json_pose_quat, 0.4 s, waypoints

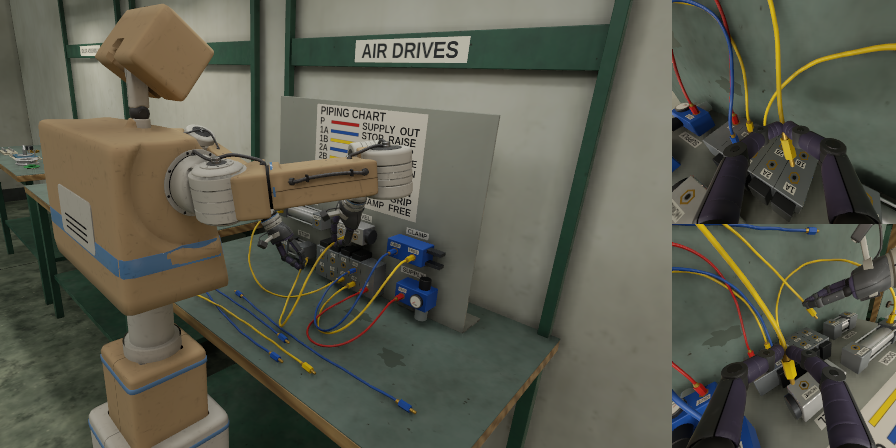R 474 -136 224, 19 48 -86, 22 83 52, 1, tips 0 -8 147, 0 10 148. L 476 18 96, 32 -45 -83, -7 87 -49, 0, tips 0 6 146, 0 -8 147. Base. Camera -340 -881 631, 70 65 -31, 69 -72 6
{"right": {"position": [0.474, -0.136, 0.224], "rotation": [0.062, 0.130, 0.954, 0.262], "gripper": 0.001, "thumb": [0.000, -0.008, 0.147], "index": [0.000, 0.010, 0.148]}, "left": {"position": [0.476, 0.018, 0.096], "rotation": [0.150, -0.075, 0.955, -0.245], "gripper": 0.000, "thumb": [0.000, 0.006, 0.146], "index": [0.000, -0.008, 0.147]}, "base": [0.000, 0.000, 0.000]}

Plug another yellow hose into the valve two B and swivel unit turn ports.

{"right": {"position": [0.505, -0.054, 0.202], "rotation": [0.075, 0.052, 0.951, 0.295], "gripper": 0.000, "thumb": [0.000, 0.023, 0.128], "index": [0.000, -0.032, 0.118]}, "left": {"position": [0.508, -0.019, 0.043], "rotation": [0.178, -0.011, 0.941, -0.288], "thumb": [0.000, -0.022, 0.129], "index": [0.000, 0.032, 0.119]}}
